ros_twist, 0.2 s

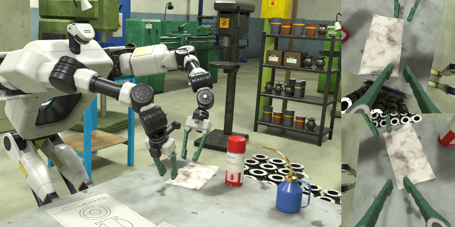R 777 -73 837, -7 45 -89, 99 10 -3, 32. L 726 125 835, 8 -49 -87, -98 -20 2, 32. Camera 1629 -1150 1386, -60 76 -23, 78 63 4

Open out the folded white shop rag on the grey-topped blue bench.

right_twist: {linear: {x: 0.007, y: 0.006, z: -0.062}, angular: {x: 0.04, y: 0.00, z: 0.00}}
right_gripper: {position: 0.032}
left_twist: {linear: {x: 0.001, y: 0.000, z: -0.051}, angular: {x: 0.00, y: 0.00, z: 0.00}}
left_gripper: {position: 0.032}
